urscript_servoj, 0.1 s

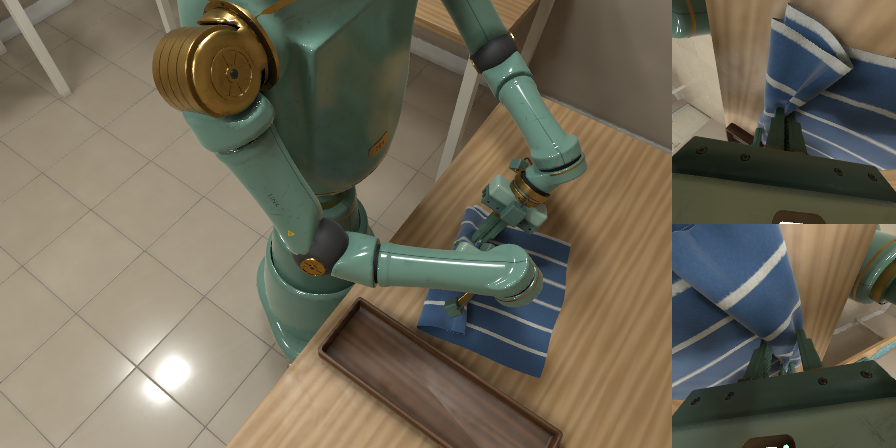R joints 28 1 -26 78 98 -141 -7, 374 -36 40, -39 36 -85, -92 -17 35, 34. L joints 32 20 -48 89 97 -103 1, 372 40 43, -24 -47 -85, 92 16 -35, 3. Torso joints 448. Base. Camera 452 -533 878, -33 43 -84, 80 60 0
servoj([0.4821, 0.0095, -0.4596, 1.3557, 1.7030, -2.4604, -0.1180]) # right
rq_move(177) # right
servoj([0.5596, 0.3462, -0.8327, 1.5554, 1.6948, -1.8048, 0.0180]) # left
rq_move(249) # left
set_torso([0.448])
set_base([0.000, 0.000, 0.0000])

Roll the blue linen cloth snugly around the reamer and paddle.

servoj([0.3813, 0.0164, -0.4326, 1.5124, 1.5117, -2.3347, -0.2654]) # right
rq_move(182) # right
servoj([0.5114, 0.3683, -0.8359, 1.6654, 1.5169, -1.7358, 0.0014]) # left
rq_move(255) # left
